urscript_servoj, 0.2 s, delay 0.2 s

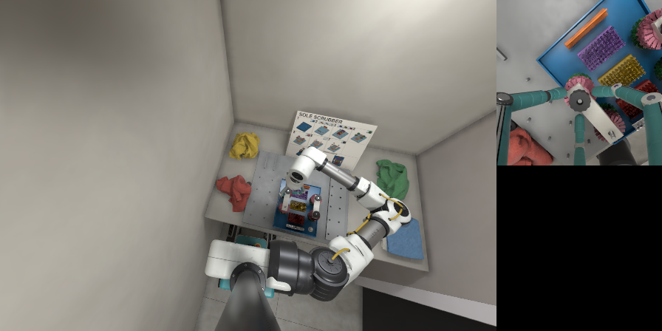R joints 60 51 -68 122 -108 97 50, 369 -151 913, 0 0 -100, -96 -27 0, 42, tips 0 -27 199, 25 13 199, -23 14 199. Torso joints 408. Base. Camera 45 1 1910, 40 7 -92, 16 -99 -1
servoj([1.0428, 0.8982, -1.1939, 2.1309, -1.8825, 1.6959, 0.8812])
rq_move(194)
set_thumb([0.000, -0.027, 0.199])
set_index([0.025, 0.013, 0.199])
set_middle([-0.023, 0.014, 0.199])
set_torso([0.408])
set_base([0.000, 0.000, 0.0000])

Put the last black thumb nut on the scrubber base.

servoj([1.0524, 0.8999, -1.1868, 2.1355, -1.8690, 1.7064, 0.8837])
rq_move(187)
set_thumb([0.000, -0.030, 0.200])
set_index([0.026, 0.015, 0.200])
set_middle([-0.025, 0.015, 0.199])
set_base([0.000, 0.000, -0.0001])
